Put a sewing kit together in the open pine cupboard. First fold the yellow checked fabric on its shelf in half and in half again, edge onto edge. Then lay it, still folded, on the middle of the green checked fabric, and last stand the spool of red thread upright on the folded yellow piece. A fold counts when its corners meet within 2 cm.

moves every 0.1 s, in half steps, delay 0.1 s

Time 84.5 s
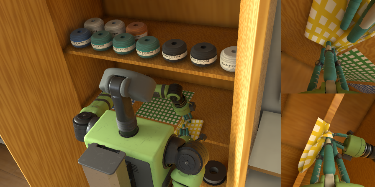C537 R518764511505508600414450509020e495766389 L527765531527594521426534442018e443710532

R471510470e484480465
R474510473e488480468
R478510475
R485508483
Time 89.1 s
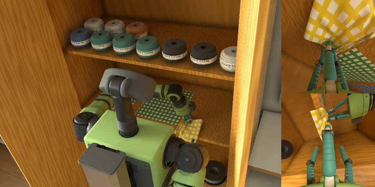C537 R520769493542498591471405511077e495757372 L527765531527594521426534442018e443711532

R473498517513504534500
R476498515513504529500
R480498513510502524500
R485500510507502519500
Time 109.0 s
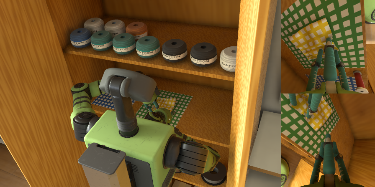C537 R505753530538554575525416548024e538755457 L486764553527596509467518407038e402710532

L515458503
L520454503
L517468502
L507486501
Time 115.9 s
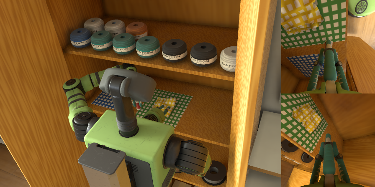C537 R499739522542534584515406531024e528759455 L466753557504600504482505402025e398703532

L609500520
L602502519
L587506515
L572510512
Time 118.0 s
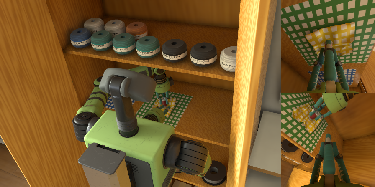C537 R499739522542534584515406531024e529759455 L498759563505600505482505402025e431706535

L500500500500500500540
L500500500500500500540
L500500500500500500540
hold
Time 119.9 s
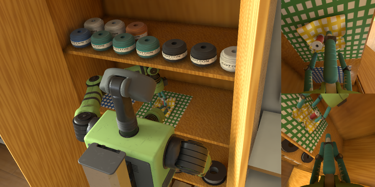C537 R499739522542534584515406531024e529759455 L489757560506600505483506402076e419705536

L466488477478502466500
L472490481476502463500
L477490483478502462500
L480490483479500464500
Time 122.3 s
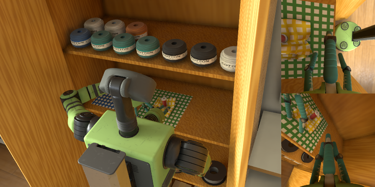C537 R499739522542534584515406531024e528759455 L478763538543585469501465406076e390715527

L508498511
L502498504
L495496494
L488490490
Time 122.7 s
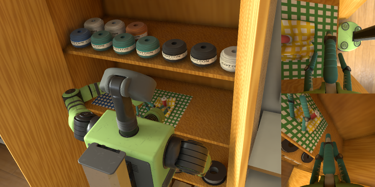C537 R499739522542534584515406531024e529759455 L479763540543585469500465406076e392714528

L480474501
L477458521
L479452542
L485460553
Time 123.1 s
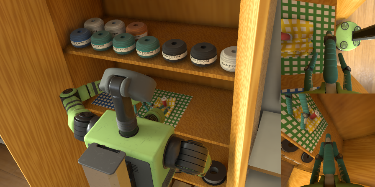C537 R499739522542534584515406531024e529759455 L476759540543585469500465406076e389713527

L491476539
L497490520
hold
hold
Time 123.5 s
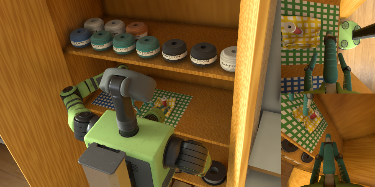C537 R499739522542534584515406531024e529759455 L474753547543585469500465406075e391711528

L485492497
L468484494
L448474491
L437468488
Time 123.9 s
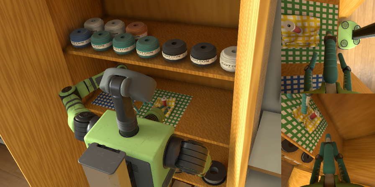C537 R499739522542534584516406531024e529759455 L472752547543585469500465406076e389710527

L434466487
L437466488
L445472490
L458478493
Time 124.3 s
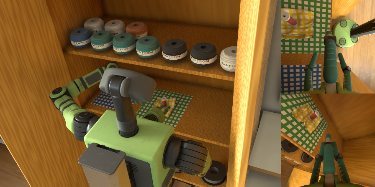C537 R499739522542534584515406531024e529759455 L461746545543585469501466406076e380707522

L475488495
L489494497
hold
hold
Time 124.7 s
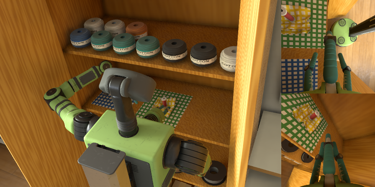C537 R499739522542534584515406531024e529759455 L455743543543585469500465406075e375705520

hold
hold
hold
hold
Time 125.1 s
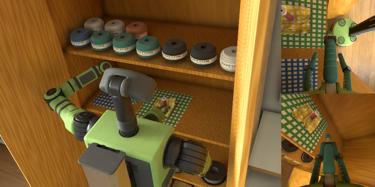C537 R499739522542534584515406531024e529759455 L455743543543585469500465406076e375705520

hold
hold
hold
hold
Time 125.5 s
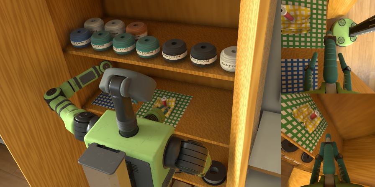C537 R499739522542534584515406531024e529759455 L455743543543585469500465406076e375705520

done
